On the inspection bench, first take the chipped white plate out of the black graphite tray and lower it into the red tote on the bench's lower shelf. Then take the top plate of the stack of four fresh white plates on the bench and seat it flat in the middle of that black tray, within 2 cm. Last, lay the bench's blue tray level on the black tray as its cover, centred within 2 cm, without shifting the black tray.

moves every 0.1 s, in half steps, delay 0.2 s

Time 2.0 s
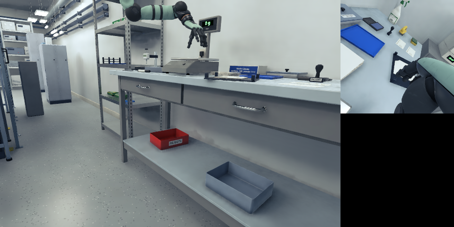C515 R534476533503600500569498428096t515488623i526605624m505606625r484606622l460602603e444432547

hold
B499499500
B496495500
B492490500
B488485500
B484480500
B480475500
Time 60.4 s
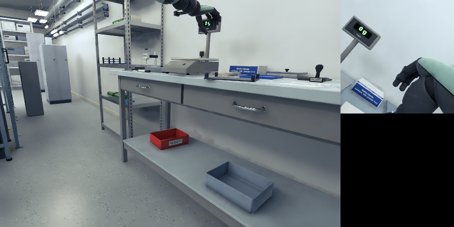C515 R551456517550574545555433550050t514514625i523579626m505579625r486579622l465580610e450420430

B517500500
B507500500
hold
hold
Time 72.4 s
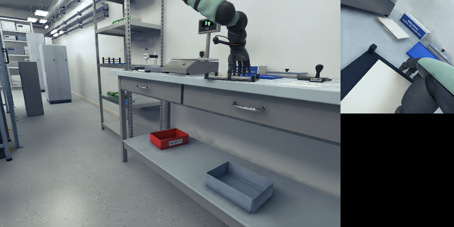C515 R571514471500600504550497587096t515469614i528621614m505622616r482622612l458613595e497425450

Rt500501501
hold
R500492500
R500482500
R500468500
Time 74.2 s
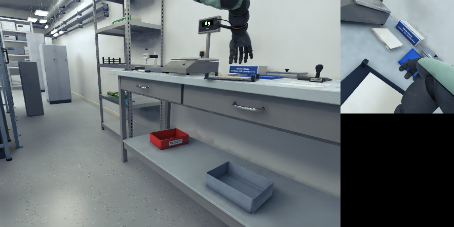C515 R571499471500600504550497587096t515476618i527616619m505587616r485598616l459606601e493425451

Rr501477460l508459453
hold
Rm500499497r500499494l500499489
R503498503502500499500t500502501i500496501m500500498r500500497l500500497
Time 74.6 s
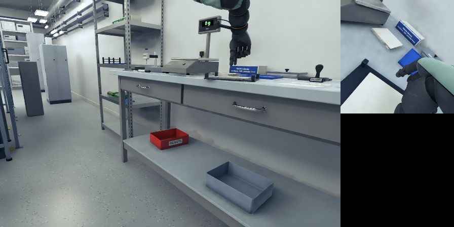C515 R571499471500600504550497587072t515487623i526605625m505544576r489540568l473537561e493425451

R516488513505504496500t500505501i499493501r500500498
R534476524509510492500t500508502i499490501
R551466535514516488500t500510501i499490500
R560464543515520487500t500511501i499490497
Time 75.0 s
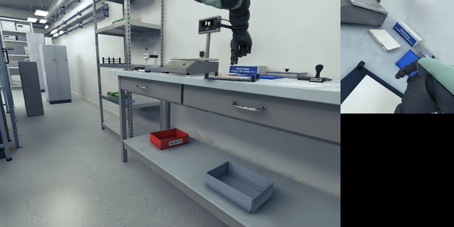C515 R575496474504600507553492585064t515492624i525597626m505544574r489540566l473537560e494425451

R568472549517522486500t500511496i499490492
R572484554520522483500t500510492i500490488
R571500552517522483500t500509489i500490487
R564514548515520484500t500509487i499490491
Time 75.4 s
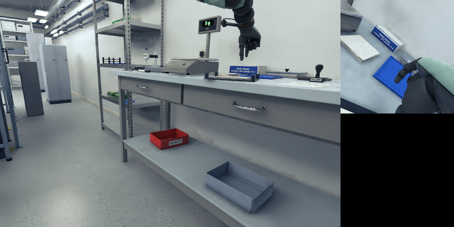C515 R590490485516597518564476573042t516507622i524583618m505544574r489540566l473537560e495425452

R551518538512516487500t500509491i499490496
R538514526508512491500t500510494i499490499
R517508514t500510498i500495500
R504502505503502497500t500506499i500495500
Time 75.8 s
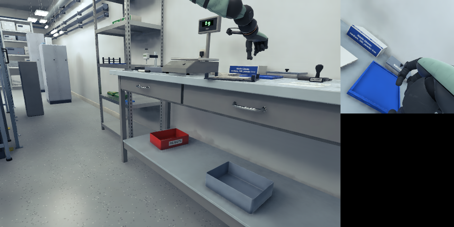C515 R602493493527593524569464562024t516518609i523570610m505544574r489540566l473537560e500425454

hold
Rt500501500i500498500
Rt500501500
Rt500502500
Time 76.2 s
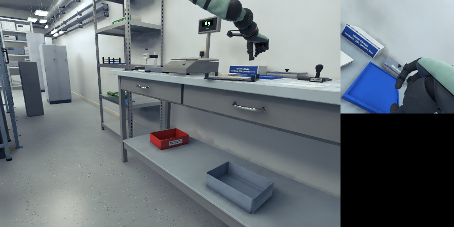C515 R603493494528593525569462561016t516524608i523565610m505544574r489540566l473537560e501425454

R503508503497502503500t500499500i500499500
R511526509494504508500t500502499i500497498m500500499r500500499l500500499
R520544517492504512500t500502500i500501500m500499500r500499500
R525556523490506516500i500501500r500500501
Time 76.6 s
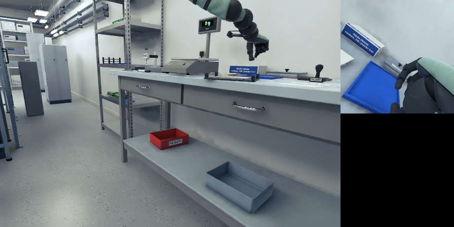C515 R605497495525594522572467561013t516526608i522564609m505544574r489540565l473537559e502424454

R524560525489508518500m500500501r500500501
R521564522490506516500l500500501
R517562517492504512500
R511548509495502507500
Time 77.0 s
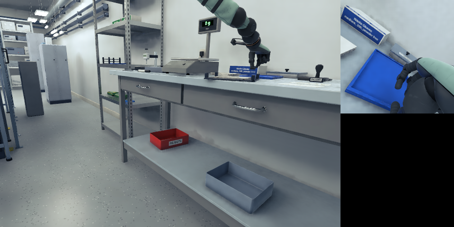C515 R609510500514598515578479560012t516527608i523565609m505543574r489540566l473537559e517420458

R501534502
R497516497
hold
hold
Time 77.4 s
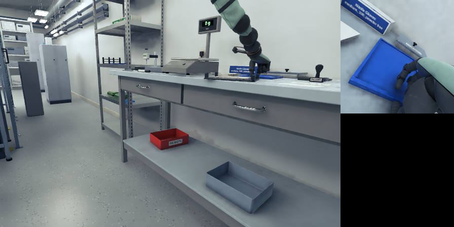C515 R610517500512598513579483559012t516527608i523565609m505544575r489540566l473537560e529414460

hold
Rt500502500i500498500
Rt500504500i500495500
hold
Rt500503500i500495500
Rt500502500i500495500
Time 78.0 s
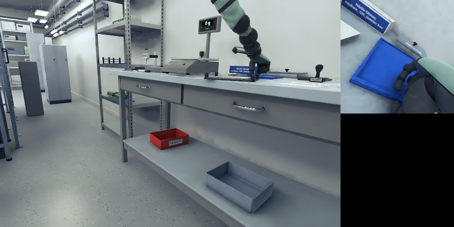C515 R610517500512598513579483559007t516530608i522561609m505544575r489540566l473537560e529415460

Rt500502500i500495500
Rt500503500i500495500
R500502500t499503500i499495500
Rt500504500i500495500
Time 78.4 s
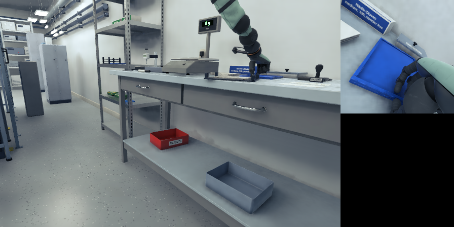C515 R610517500512598513579483559003t516533608i522556609m505544575r489540566l473537560e529415460

Rt500499500i500496501
Rt501505497i500497498m500500499r500500499l500500499
Rt502513493i500491493m500500497r500500497l500500498
Rt503521488i499486488l500500497
